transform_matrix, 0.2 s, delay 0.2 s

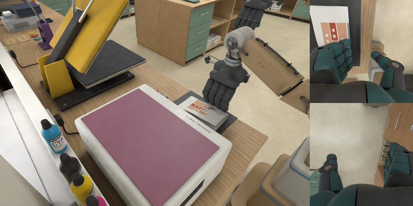R 661 -242 248, 0 0 -100, 0 100 0, 156, tips 0 -96 181, 43 93 184, 14 93 184, -14 93 184, -43 93 184. L 484 268 116, 1 -7 -100, 3 -100 7, 62, tips 0 45 180, 43 -43 184, 14 -43 184, -14 -43 184, -43 -43 184. Camera 227 895 635, 55 -50 -67, -67 -74 0
right matrix: -1.000 0.000 -0.003 0.661 0.000 1.000 -0.002 -0.242 0.003 -0.002 -1.000 0.248; gripper: 0.156; thumb: 0.000 -0.096 0.181; index: 0.043 0.093 0.184; middle: 0.014 0.093 0.184; ring: -0.014 0.093 0.184; little: -0.043 0.093 0.184
left matrix: 0.999 0.032 0.007 0.484 0.032 -0.997 -0.067 0.268 0.005 0.067 -0.998 0.116; gripper: 0.062; thumb: 0.000 0.045 0.180; index: 0.043 -0.043 0.184; middle: 0.014 -0.043 0.184; ring: -0.014 -0.043 0.184; little: -0.043 -0.043 0.184

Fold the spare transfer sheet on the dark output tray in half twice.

right matrix: -1.000 -0.001 -0.004 0.662 -0.001 1.000 -0.002 -0.242 0.004 -0.002 -1.000 0.248
left matrix: 1.000 0.031 0.000 0.478 0.031 -0.997 -0.069 0.267 -0.002 0.069 -0.998 0.082; index: 0.043 -0.043 0.183; middle: 0.014 -0.043 0.183; ring: -0.014 -0.043 0.183; little: -0.043 -0.043 0.183
